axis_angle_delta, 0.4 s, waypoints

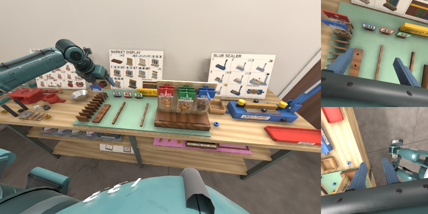R 366 -342 333, -1 0 -100, -99 -14 1, 35. L 528 433 202, 49 7 -87, 14 -99 0, 88. Base. Head 14 42. Camera 110 20 487, 72 18 -67, 24 -97 0

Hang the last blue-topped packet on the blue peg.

left position: 5.3 14.0 -4.6; rotation: 0.38 -0.74 0.56 0.3
head: 0.2 0.1
